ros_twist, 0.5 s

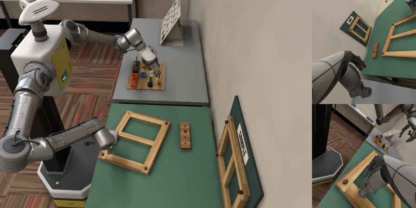R 400 -327 58, 0 0 -100, 5 100 0, 8, tips 17 33 122, 19 68 123, 7 47 77, -11 44 68. L 595 113 219, 30 7 -95, -62 78 -14, 63, tips 12 -11 134, 26 -91 136, 7 -90 135, -11 -43 71. Base. Camera 656 -1122 1137, -3 72 -69, 100 4 1

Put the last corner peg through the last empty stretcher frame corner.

right_twist: {linear: {x: 0.209, y: 0.083, z: 0.000}, angular: {x: 0.00, y: 0.01, z: -0.42}}
right_gripper: {position: 0.008}
right_thumb: {thumb_x: 0.000, thumb_y: 0.000, thumb_z: 0.000}
right_index: {index_x: 0.000, index_y: 0.000, index_z: 0.000}
right_middle: {middle_x: 0.000, middle_y: 0.000, middle_z: 0.000}
right_ring: {ring_x: 0.000, ring_y: 0.000, ring_z: 0.003}
left_twist: {linear: {x: 0.001, y: 0.000, z: 0.000}, angular: {x: 0.00, y: 0.00, z: 0.00}}
left_gripper: {position: 0.064}
left_thumb: {thumb_x: 0.000, thumb_y: 0.000, thumb_z: 0.000}
left_index: {index_x: 0.000, index_y: 0.000, index_z: 0.000}
left_middle: {middle_x: 0.000, middle_y: 0.000, middle_z: 0.000}
left_ring: {ring_x: 0.000, ring_y: 0.000, ring_z: 0.000}
cmd_vel: {linear: {x: 0.000, y: 0.000}, angular: {z: 0.000}}
